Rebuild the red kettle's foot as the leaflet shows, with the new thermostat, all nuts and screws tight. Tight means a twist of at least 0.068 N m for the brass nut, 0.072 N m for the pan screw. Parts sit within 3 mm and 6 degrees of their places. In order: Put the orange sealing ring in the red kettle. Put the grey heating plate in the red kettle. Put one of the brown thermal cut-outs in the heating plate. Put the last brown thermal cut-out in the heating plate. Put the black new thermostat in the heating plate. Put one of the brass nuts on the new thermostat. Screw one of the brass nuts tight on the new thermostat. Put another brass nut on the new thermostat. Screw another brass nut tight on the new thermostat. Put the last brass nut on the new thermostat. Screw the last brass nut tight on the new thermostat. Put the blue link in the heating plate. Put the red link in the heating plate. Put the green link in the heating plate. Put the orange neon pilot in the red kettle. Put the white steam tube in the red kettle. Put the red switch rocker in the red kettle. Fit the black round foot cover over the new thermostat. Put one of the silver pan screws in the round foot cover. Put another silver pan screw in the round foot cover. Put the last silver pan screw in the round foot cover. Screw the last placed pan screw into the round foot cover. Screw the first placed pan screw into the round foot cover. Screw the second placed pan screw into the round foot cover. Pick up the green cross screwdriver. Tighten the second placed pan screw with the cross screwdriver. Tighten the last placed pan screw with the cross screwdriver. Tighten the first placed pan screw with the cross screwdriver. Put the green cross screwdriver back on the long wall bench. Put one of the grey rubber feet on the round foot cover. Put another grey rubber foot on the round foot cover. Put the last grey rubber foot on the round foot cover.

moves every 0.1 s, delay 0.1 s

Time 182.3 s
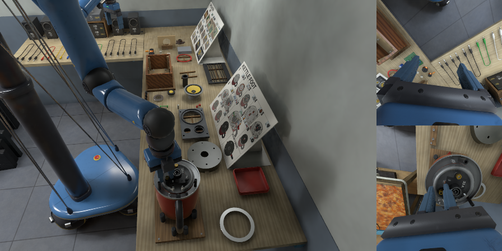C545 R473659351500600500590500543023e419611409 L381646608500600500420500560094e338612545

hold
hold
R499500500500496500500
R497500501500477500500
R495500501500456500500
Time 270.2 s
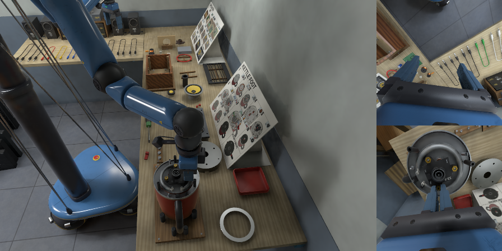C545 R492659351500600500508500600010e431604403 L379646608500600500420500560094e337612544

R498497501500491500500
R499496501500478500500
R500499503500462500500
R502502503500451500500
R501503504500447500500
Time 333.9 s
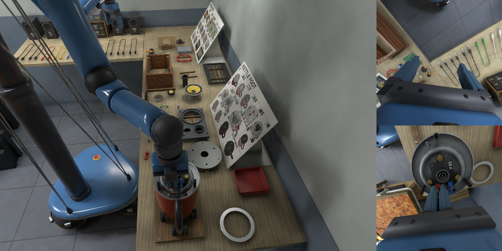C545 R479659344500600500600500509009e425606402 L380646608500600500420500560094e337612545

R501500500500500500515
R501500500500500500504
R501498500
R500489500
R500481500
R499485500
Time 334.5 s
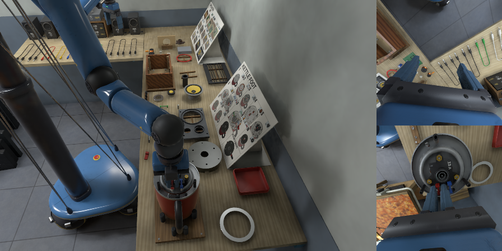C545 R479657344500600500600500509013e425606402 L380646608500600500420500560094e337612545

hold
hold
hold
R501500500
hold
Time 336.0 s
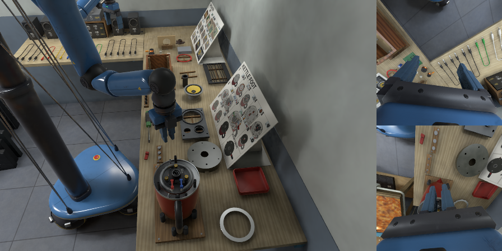C545 R473654389500600499585500552016e408617427 L380646608500600500420500560094e337612545

R493518550501485500500
R493518550500485499500
R493518550500485500500
R492518550501485500500
R493518550501485500500
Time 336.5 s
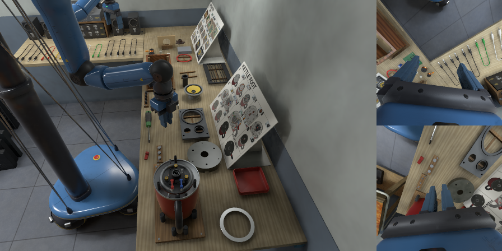C545 R469664417500600499567501574016e394619436 L380646608500600500420500560094e337612545

R493519550501485500500
R493519550501485500500
R493518550501486500500
R493518550501486500500
R493518550501485499500
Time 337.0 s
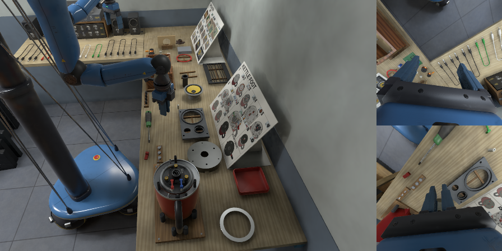C545 R465674444500600499543501590016e386619437 L380646608500600500420500560094e337612545

R493518550501485499500
R493518551501485500500
R494518551501485500500
R494518550501485500500
R494520549501486500500
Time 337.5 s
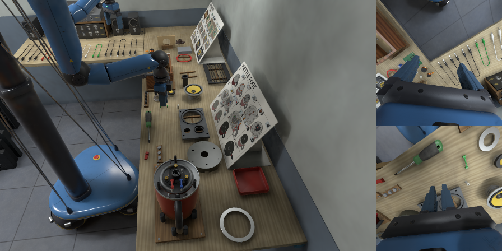C545 R461684472500600499515501599016e389619436 L380646608500600500420500560094e337612545

R494524547501486500500
R495528541501488500500
R496532532501491500500
R498526521501494500500
R500512509
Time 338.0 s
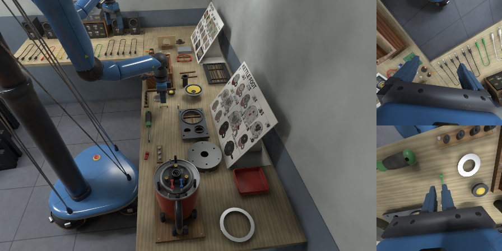C545 R458700493500600499493501600016e399619443 L380646608500600500420500560094e337612545

hold
hold
hold
hold
R500511501500501500500
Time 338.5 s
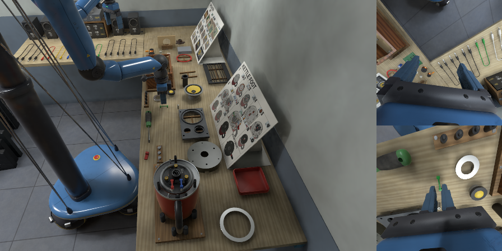C545 R458701495500600500492500600016e400619444 L380646608500600500420500560094e337612545

R500520500500503501500
R500518500
R500513500
R500506500
hold
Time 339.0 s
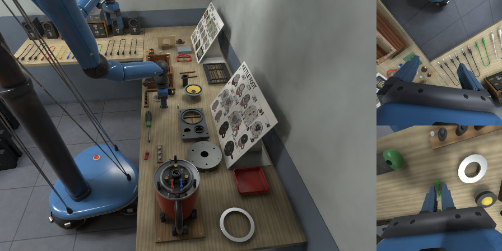C545 R458709495499600500495500600016e403618447 L380646608500600500420500560094e337612545

hold
R499500499500500500484
hold
R500500500
hold
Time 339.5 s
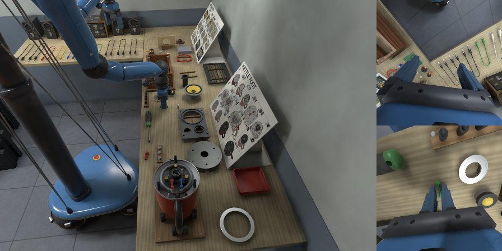C545 R458709495500600500495500600010e403618447 L380646608500600500420500560094e337612545

hold
hold
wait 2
R501482494500502500500
R502465486500505500500
R504461475500508500500
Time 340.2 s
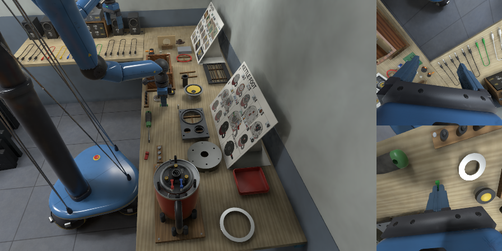C545 R459704493500600500497500600003e401619445 L380646608500600500420500560094e337612545

R505463464499512500500
R506466459499514500500
R507470456499514500500
R508475453499516500500
R508479451499517500500
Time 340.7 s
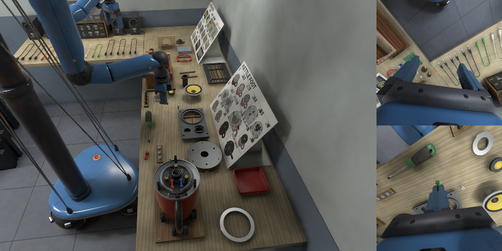C545 R462685472500600500521500598003e391619437 L380646608500600500420500560094e337612545

R508481450499517500500
R508481449499517500500
R508481448499517500500
R508481448499517500500
R508481449499517500500
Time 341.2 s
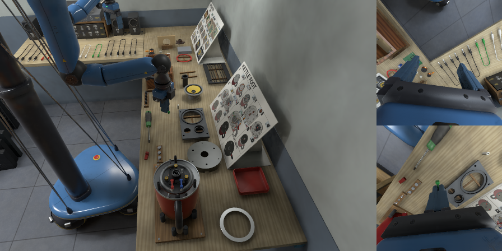C545 R466674444500600501551500586003e386619436 L380646608500600500420500560094e337612545

R508481449499517500500
R508481448499517500500
R508481448499517500500
R507481449499517500500
R508481449499517500500
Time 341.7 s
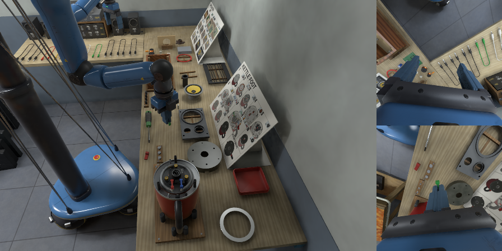C545 R470664417500600501576499565003e393619437 L380646608500600500420500560094e337612545

R508481448499517500500
R507481448500517501500
R507481448500517501500
R508482448499517500500
R507487448499517500500
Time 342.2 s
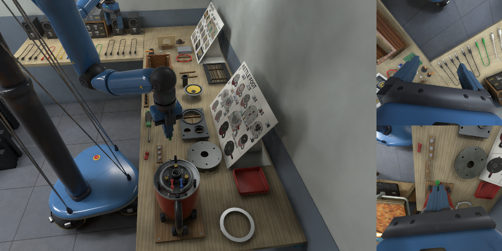C545 R474654388500600501593500538003e407618429 L380646608500600500420500560094e337612545

R506494449499518500500
R505503452499517500500
R504508459499514500500
R502506476499508500500
R501502492
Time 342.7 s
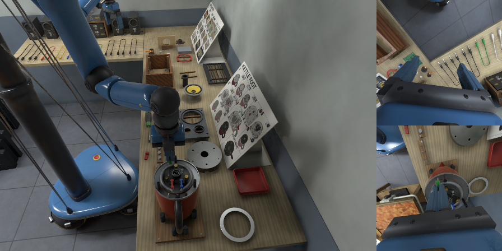C545 R477654363499600500600500509003e418613415 L380646608500600500420500560094e337612545

R500500500
R500499501500500499500
hold
hold
hold
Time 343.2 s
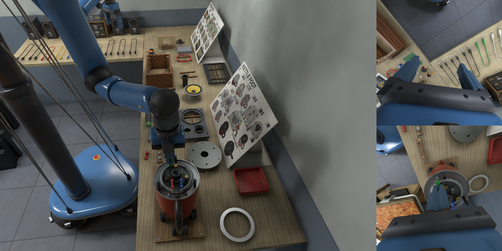C545 R477654363500600500600500508003e418613414 L380646608500600500420500560094e337612545

hold
hold
R499500500
hold
hold
hold
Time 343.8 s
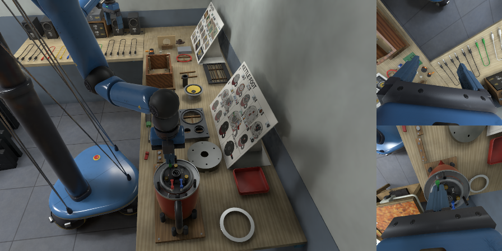C545 R477654363500600500600500508003e418613414 L380646608500600500420500560094e337612545

R500501500
R500503500
R500505500
R500505500
R500504500
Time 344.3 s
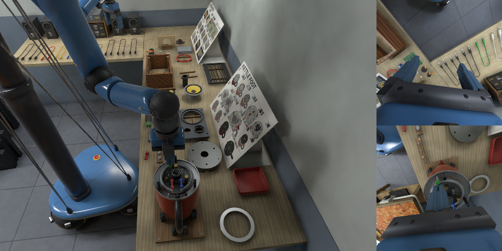C545 R477656363500600500600500508003e418613415 L380646608500600500420500560094e337612545

R499504500
R499505500
R500505499
R500505499
R500504500
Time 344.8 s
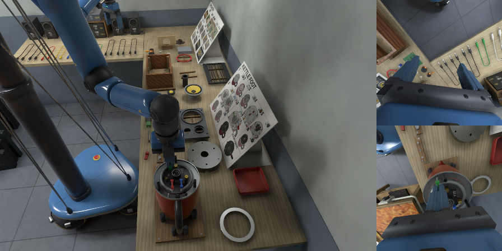C545 R476658363500600500600500508003e417613415 L380646608500600500420500560094e337612545

R500504500
hold
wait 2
R500502499
R500501499500500501514
R500501499500500501506
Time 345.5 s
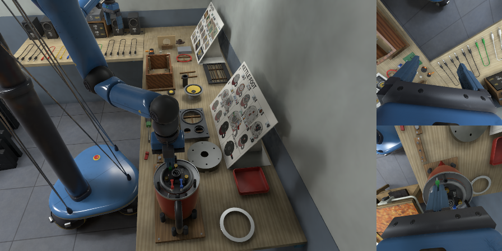C545 R476659363501600500600499508003e417613415 L380646608500600500420500560094e337612545

hold
hold
R501499500
R500490500
R500481500
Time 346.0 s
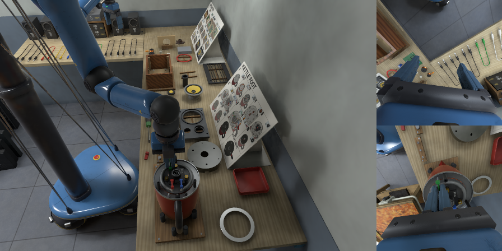C545 R476659363500600500600500508007e417613415 L380646608500600500420500560094e337612545

R500485500
hold
hold
hold
R502496517500484500500
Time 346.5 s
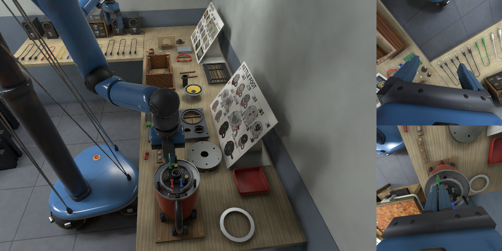C545 R476653363500600500600500508007e418612414 L380646608500600500420500560094e337612545

R503493535500467500500
R503495543500461500500
R503499544500461500500
R502508542500462500500
R502517540501463500500
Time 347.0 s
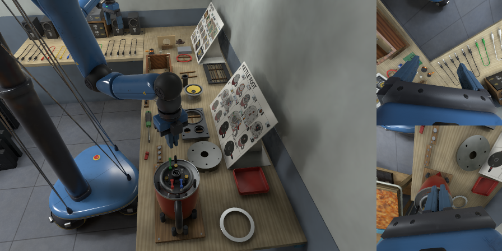C545 R478651380500600499581500559007e414615422 L380646608500600500420500560094e337612545

R503523539501463500500
R503526538500464500500
R503527538500464500500
R503526539501464500500
R502526539501464500500
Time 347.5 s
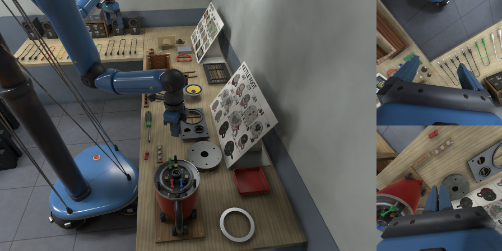C545 R480664402499600499522501598007e406618431 L380646608500600500420500560094e337612545

R502526539501464499500
R503526539501464499500
R502524536500467500500
R501515522500480500500
R501504507
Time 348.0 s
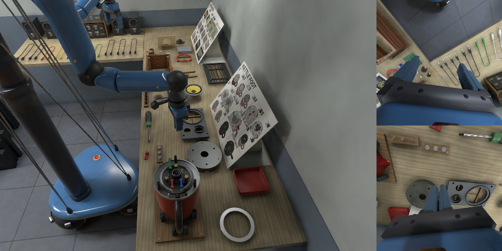C545 R481678423499600500456500590007e402619436 L380646608500600500420500560094e337612545

hold
R500499499
hold
hold
B501501501
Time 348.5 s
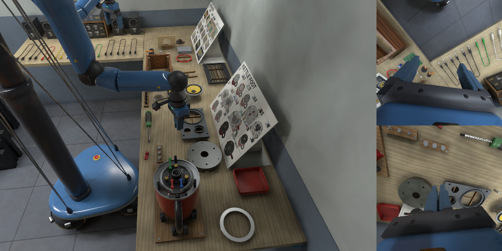C545 R481680425500600500451500587007e402619436 L380646608500600500420500560094e337612545

R500500500500499500500 B504502505
B508504511
B511507517
B515509522
B519511527
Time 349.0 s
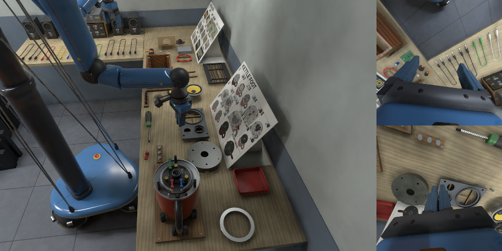C545 R483680432500600500448500585007e404619441 L376646612500600500418500557094e336612548

B522514532
B525516536
B528517540
B530519544
B532521548
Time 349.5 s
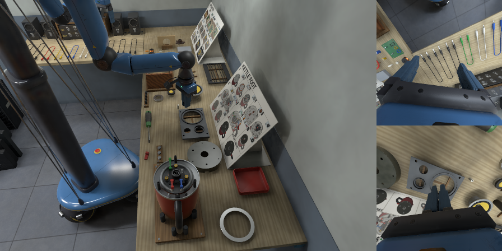C545 R489680466500600500437500578007e409619464 L360646631500600500411500546094e328612562

B534521550
B535522552
B536523553
B537524554
B537524554
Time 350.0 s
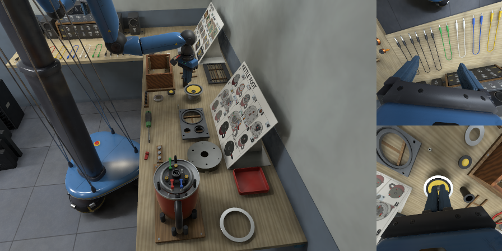C545 R490680517500600500423500564007e412619500 L331646653500600500404500528094e313612579

B536523553
B535522552
B534522551
B532521548
B530519545
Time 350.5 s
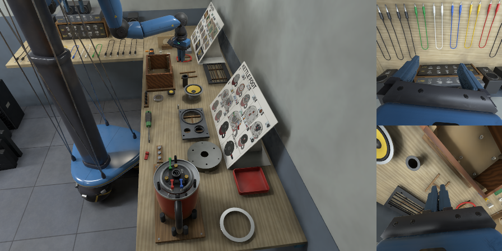C545 R479680570500600500412500547007e407619537 L296646671500600500400500508094e294612595

B529518542
B527517539
B523514534
B519512529
B517510524
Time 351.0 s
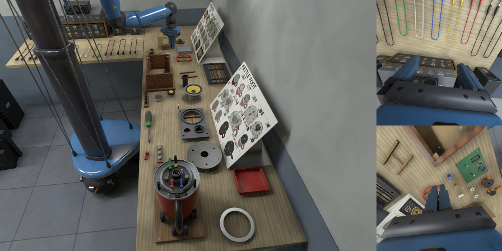C545 R464680609500600499405500532007e398619564 L267647680500600500400500492094e277612604

B513508518
B509505513
B505503508
hold
hold
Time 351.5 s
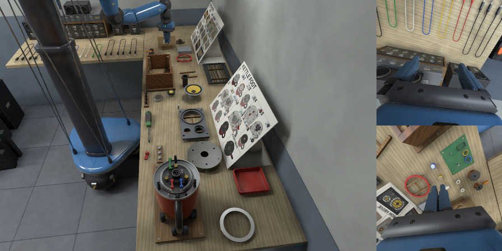C545 R456680623500600500404500526007e393619575 L255647681500600500401500486094e270612606

hold
hold
hold
hold
R486503510500481500512
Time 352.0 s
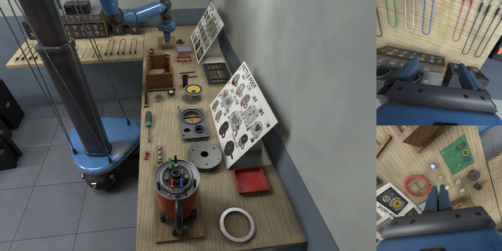C545 R456680623500600500404500526007e393619575 L255646681500600500401500486094e270612606

R472507519500462500500
R467509521500456500500
R468509521500455500500
R468508522501455500500
R468508522501455501500
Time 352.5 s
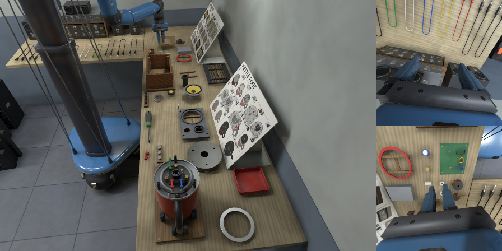C545 R443683632500600499407500464019e389619574 L255646681500600500401500486094e270612606

R468508522500455501500
R469509521500456500500
R468512521501456500500
R469516521501457501500
R471524520500460501500
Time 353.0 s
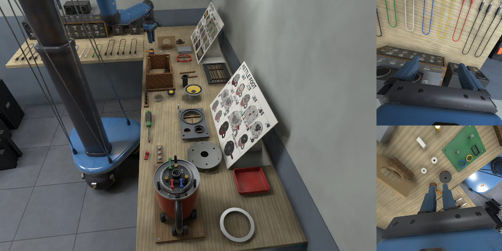C545 R425689644500600500467500406019e388619575 L255646681500600500401500486094e270612606

R475527517500466500500
R486518509501480500500
R496505503
hold
hold
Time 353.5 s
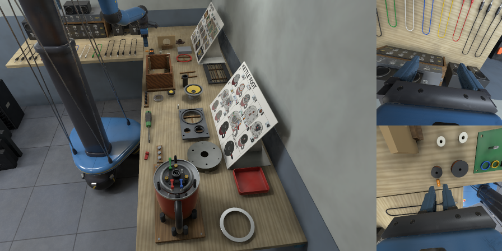C545 R415699652500600500516500401019e388619579 L255646681500600500401500486094e270612606

R501500500500500500500
hold
R501501500501500495500
R501504500502501486500
R500505500503501479500
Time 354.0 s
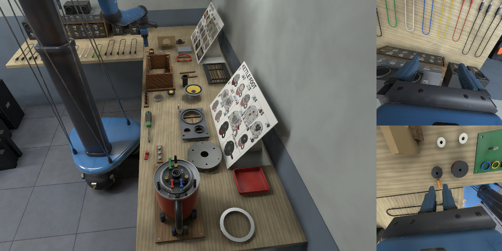C545 R415699652503600501516500401019e388619578 L255646681500600500401500486094e270612606

R500505500503500477500
R500504501504500477500
R501504501504500477500
R501504500504501477500
R500503501503501478500
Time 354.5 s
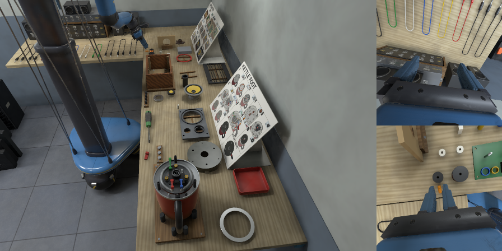C545 R416702652544590506515499401019e385619574 L255646681500600500401500486094e270612606

R499503501503500478500
R499502500504500477500
R499505500503500482500
R500512501
R500514500
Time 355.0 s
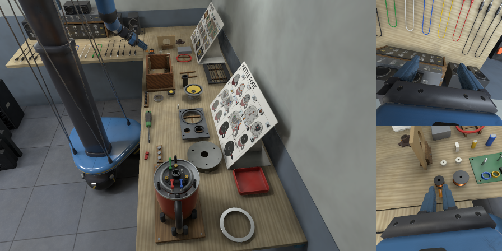C545 R415704652576564511514500401019e382618583 L255646681500600500401500486094e270612606

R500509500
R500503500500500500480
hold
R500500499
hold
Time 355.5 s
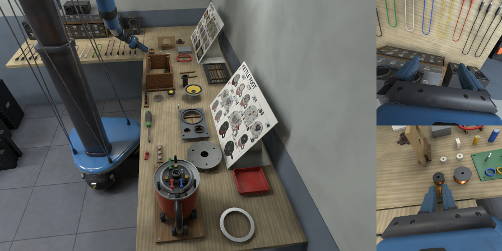C545 R415708652577563511514500401019e381617588 L255646681500600500401500486094e270612606

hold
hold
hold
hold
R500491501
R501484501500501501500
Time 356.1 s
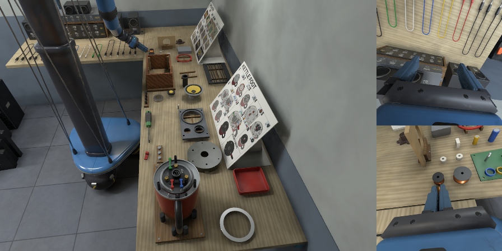C545 R415708652577563511514500401008e381617588 L255646681500600500401500486094e270612606

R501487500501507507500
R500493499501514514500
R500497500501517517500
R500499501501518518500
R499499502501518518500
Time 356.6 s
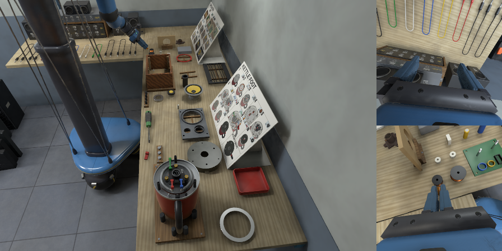C545 R415703652562578497493502400009e383618584 L255646681500600500401500486094e270612606

R499499502502518518500
R499500502504517517500
R499500503506517516500
R499500504508518516500
R499500504508518516500
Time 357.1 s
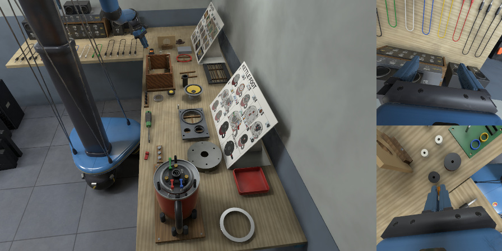C545 R415703654530595488459502409008e387617587 L255646681500600500401500486094e270612606

R499500505509518516500
R499500506510517515500
R499500506511517514500
R500500506512518513500
R501499507514518512500
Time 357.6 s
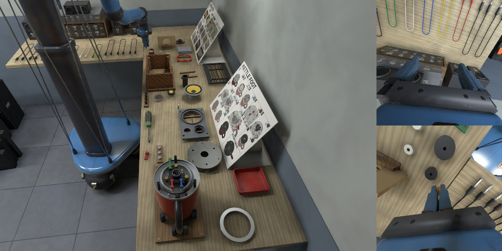C545 R414703657500600502430501428008e390618585 L255646681500600500401500486094e270612606

R501499507514517512500
R501499507514517511500
R502498508515518509500
R503498508516518507500
R503497509517517506500
